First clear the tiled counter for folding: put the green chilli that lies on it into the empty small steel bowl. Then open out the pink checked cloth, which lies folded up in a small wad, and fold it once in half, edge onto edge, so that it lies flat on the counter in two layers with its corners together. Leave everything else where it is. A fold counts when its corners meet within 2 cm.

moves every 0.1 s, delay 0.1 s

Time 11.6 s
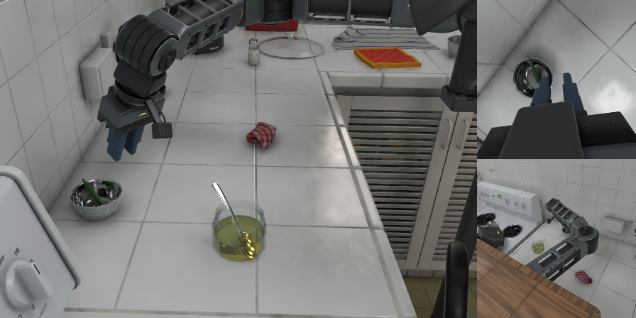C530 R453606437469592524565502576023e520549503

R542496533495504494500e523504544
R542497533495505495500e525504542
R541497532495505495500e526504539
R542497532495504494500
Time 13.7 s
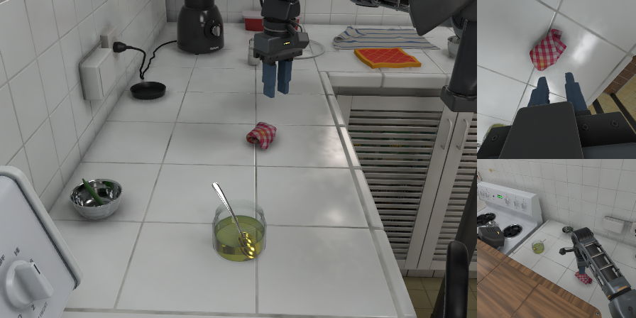C530 R521601492500600501581500558028e582554558

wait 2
R500507501498500503500
R499517503496501505497
R499527505494501508500
R498533506494501509500
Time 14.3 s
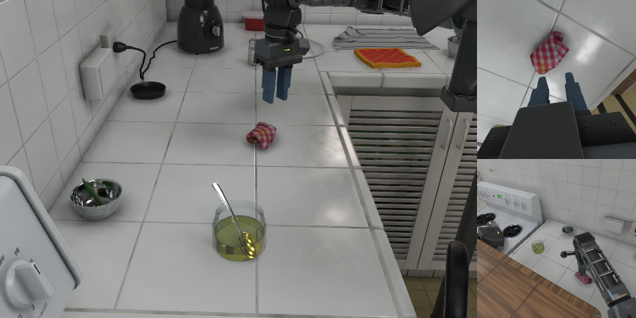C530 R520609494493600495582508557028e589563559

R499533505495501507500e525530498
R499528502497501505500
R500521501
R501515500
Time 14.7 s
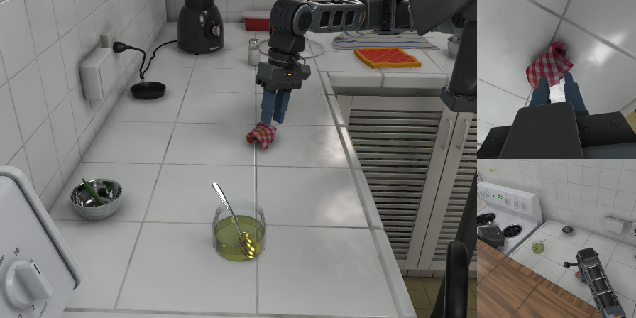C530 R520622495486598490581517556025e598574558

R501507500
hold
hold
R501498499500500500475
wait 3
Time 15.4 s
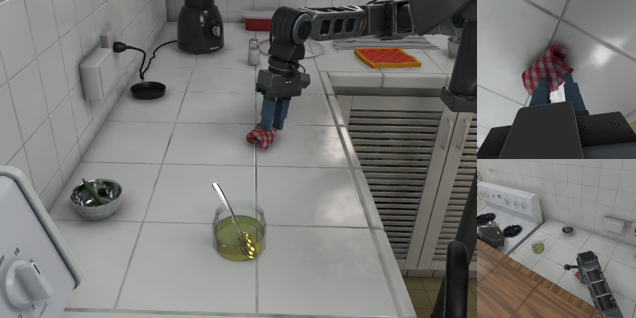C530 R520624495486598490581517556025e598575558

hold
hold
hold
hold
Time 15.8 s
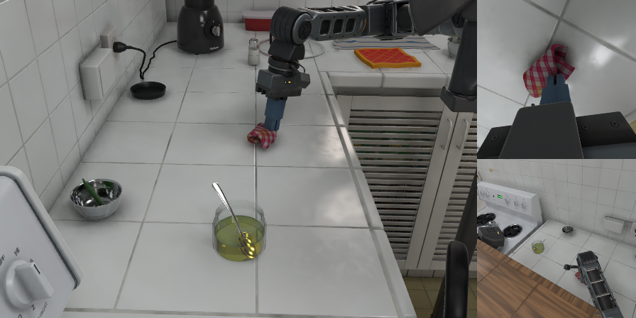C530 R520624495486598490581517556002e598575558

hold
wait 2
R499490499502500498500
R497480498503500496500
R494472496504499494500
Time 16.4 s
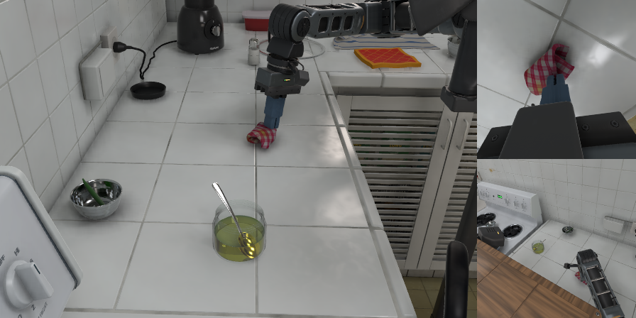C530 R519620495489599492582514556002e594572558

R491468495505500493500e465469499
R485469493505500494500e462468496
R479473490503500495500
R473481488502500496500
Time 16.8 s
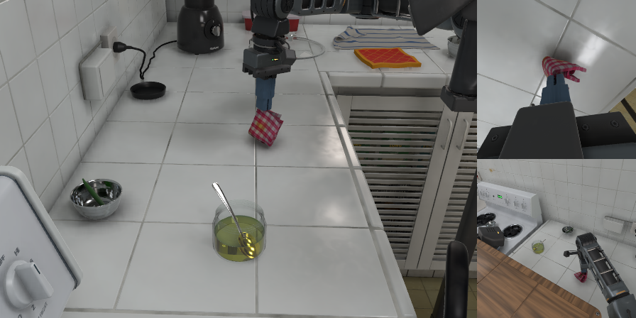C530 R512608492498600498582502557002e578560556

R470488486502500498500
R474493488
R481496491
R490498495
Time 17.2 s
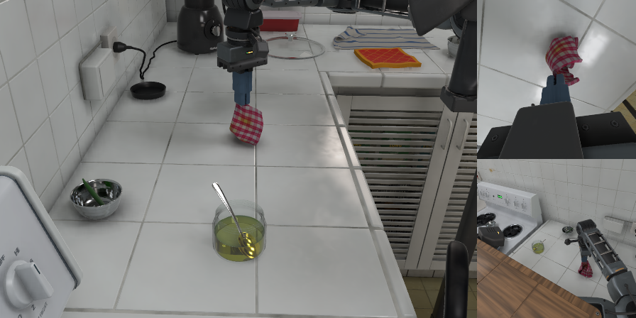C530 R501605487500600500582500557002e565557550

hold
hold
hold
hold
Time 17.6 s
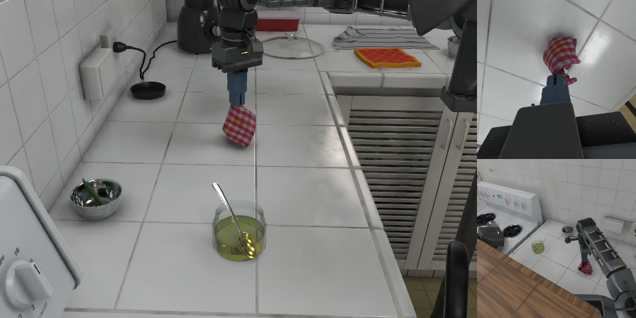C530 R500605487500600500582500557002e564557550

hold
hold
hold
hold
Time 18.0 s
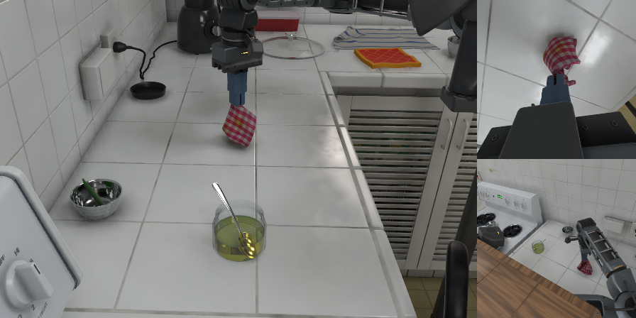C530 R500605487500600500582500557002e564557550

hold
hold
hold
hold
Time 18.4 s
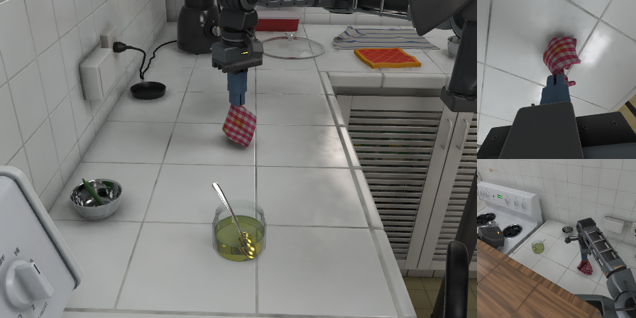C530 R500605487500600500582500557002e564557550

hold
hold
hold
hold
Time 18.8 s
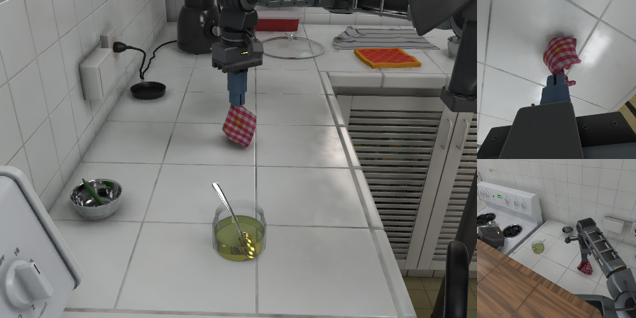C530 R500605487500600500582500557002e564557550

hold
hold
hold
hold
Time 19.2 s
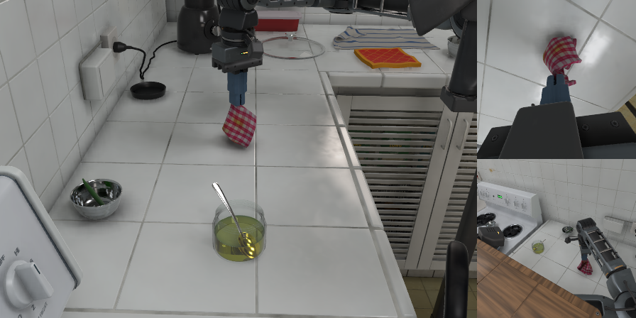C530 R500605487500600500582500557002e564557550

hold
hold
hold
hold
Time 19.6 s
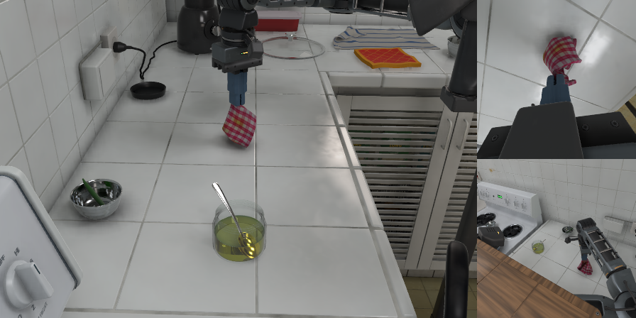C530 R500605487500600500582500557002e564557550

hold
hold
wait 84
R495502498500502499500
R489506495501505497500
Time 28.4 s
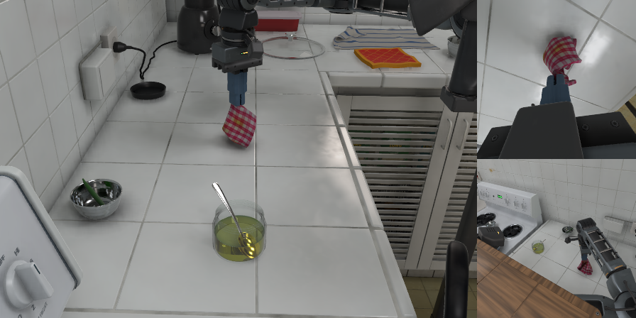C530 R499605487501600500583499556002e563557549

R483510492502508496500e477499486
R478513491503510495500
R476514491503510495500
R478513491503510495500
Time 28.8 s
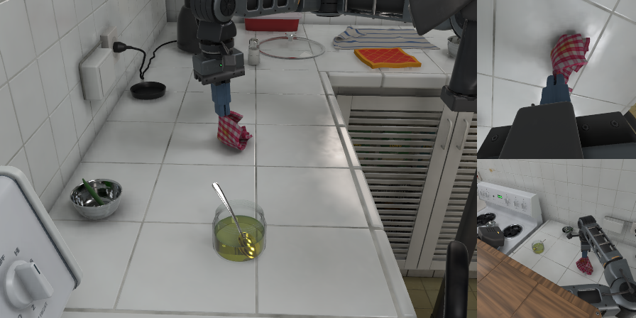C530 R489612483509600503589491544002e552558542

R482509492503508497500
R488506494502506498500
R495503497
hold
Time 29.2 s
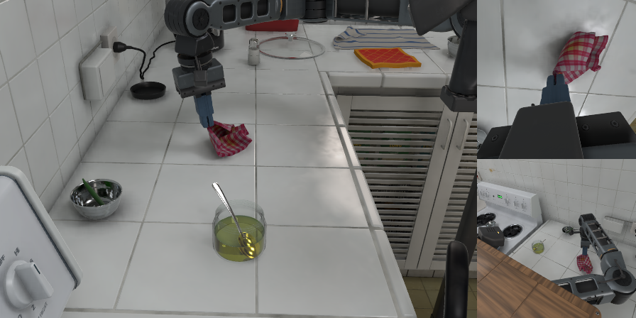C530 R483615481513599505593486535002e545559536

R501498500
hold
hold
hold
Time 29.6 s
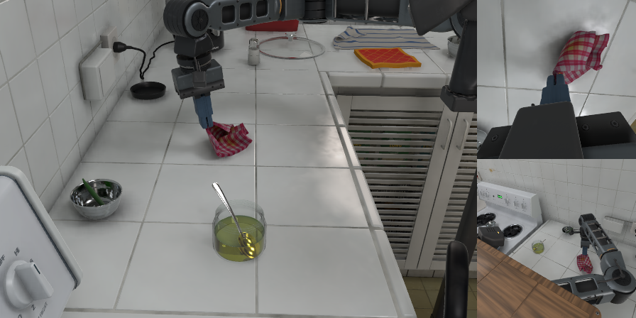C530 R483615481513599505593486535002e545559536

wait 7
R501498501
hold
R500499501499499499500
R496500503498495498500
R491500506497491497500
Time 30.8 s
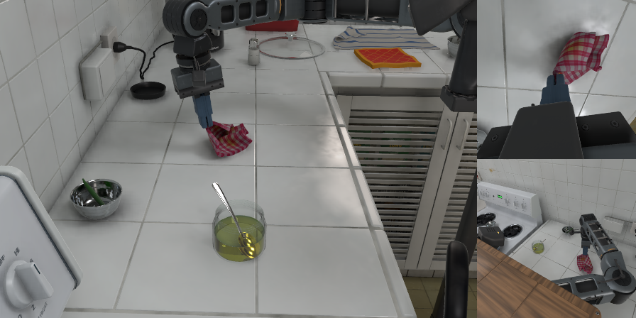C530 R482615482515599504591485538002e545559536

R488501508496489497500
R486502509496487496500e491498492
R486502509496486496500e490497491
R487501509496487496500e491498491
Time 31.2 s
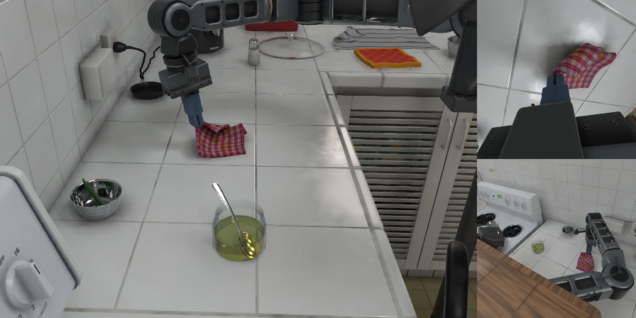C530 R476617486520598501581483556002e542559533

R490501508496490497500
R493500505497493498500
hold
hold
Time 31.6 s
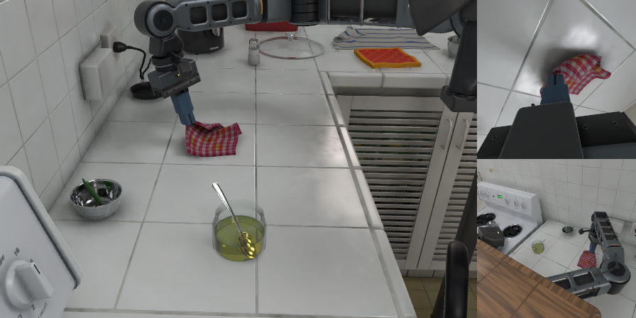C530 R473618488524597499574482565001e539559530

hold
hold
hold
hold
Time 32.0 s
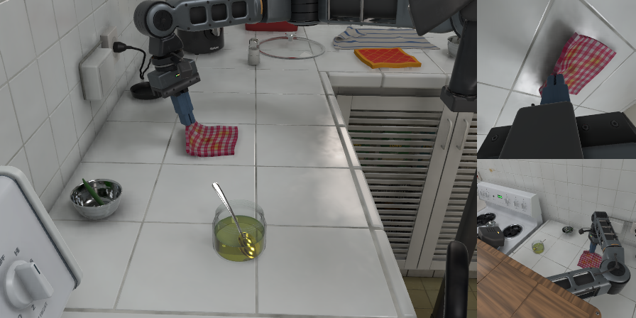C530 R473618488524597499574482565001e539559530

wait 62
R496501500502504499500
R492503500503510499500
R490505499504513499500
R489506499505515499500
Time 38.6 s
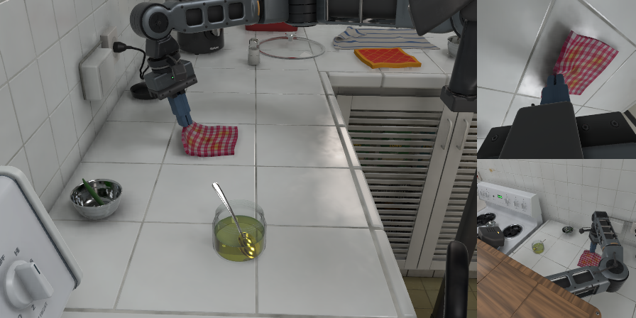C530 R470619488525597499580480557001e537560527

R488507498505516500500
R488508499505516500500
R489510499505516500500
R489512500505516500500e492502488
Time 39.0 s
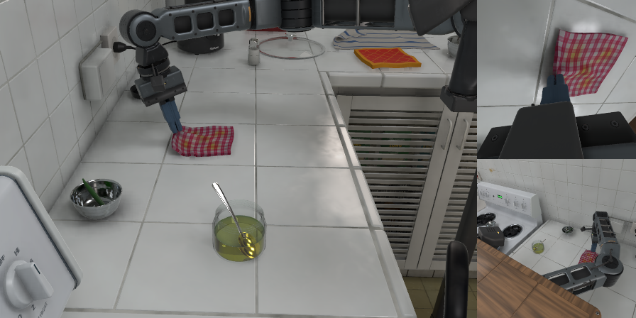C530 R465623488526597501591475534001e532562522

R491510500504513500500
R494507500503510500500
R497504499501506501500
hold
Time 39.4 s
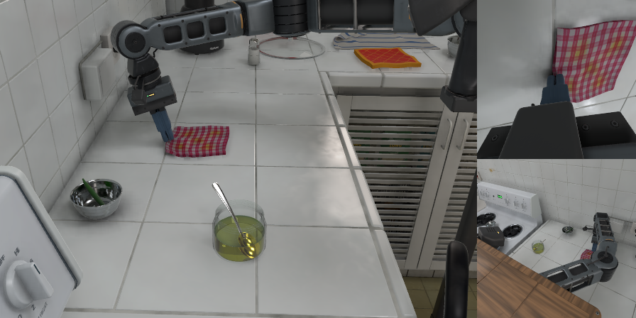C530 R461628488527596501595474516001e530563518

hold
hold
R501498500500500500517
hold
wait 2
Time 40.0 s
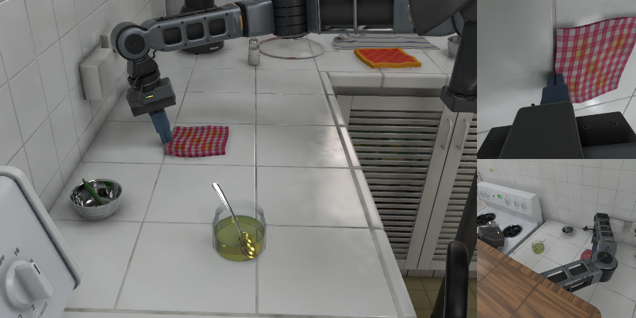C530 R461628488526597500595474515002e530563518

hold
hold
R500493500
R499484500
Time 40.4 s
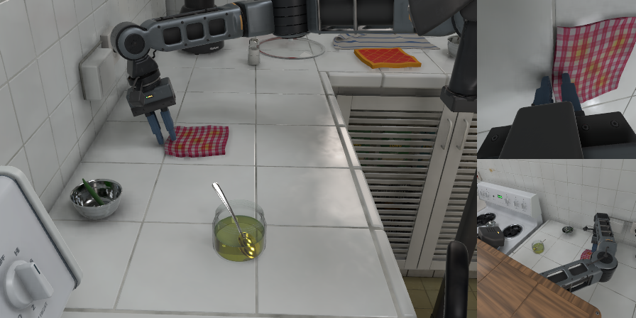C530 R461628488526597500595474515018e530562518

R499471499501500501506
R502458498501501502500
R508452498500502505518e509474517
R515451497500503507500
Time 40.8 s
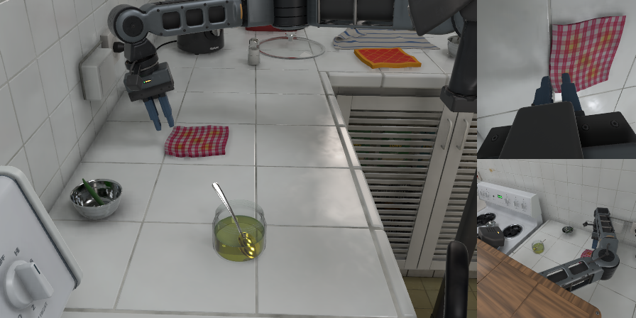C530 R461614487523597501596477514018e532554523

R520451496500503508531e520471526
R522452495500504509500e522464525
R522453495500504509527e522468522
R521455495500503508500e519476517
